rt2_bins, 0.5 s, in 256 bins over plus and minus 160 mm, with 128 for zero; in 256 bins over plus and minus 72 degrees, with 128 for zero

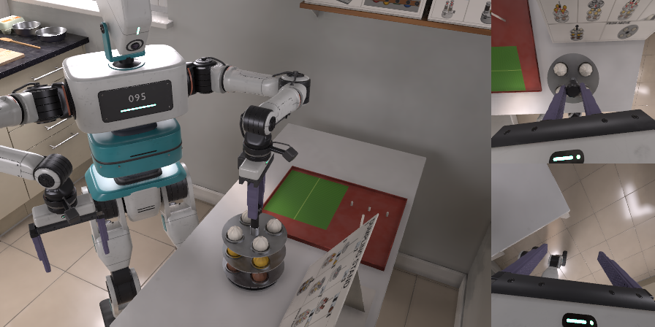R 409 -251 938, 0 0 -100, 1 -100 0, 128. L 509 192 1011, 0 0 -100, 69 -72 0, 35. Base. Camera 1292 -235 1758, -74 37 -56, 44 90 2

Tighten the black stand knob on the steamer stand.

0 128 128 128 128 128 128 0 128 129 127 128 128 91 192 128 128 128
